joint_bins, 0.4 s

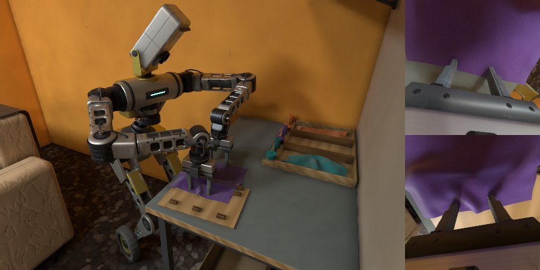R joints 80 28 -85 90 81 -90 -50, 470 -96 760, 0 0 -100, 93 38 0, 60. L joints 94 31 -106 110 89 -76 10, 391 90 754, 0 0 -100, -93 -37 0, 59. Torso joints 264. Base. Camera 992 -586 1321, -65 63 -44, 70 72 -1

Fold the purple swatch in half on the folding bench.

127 128 127 128 127 129 128 116 128 128 128 128 128 128 128 115 128 128 128 128
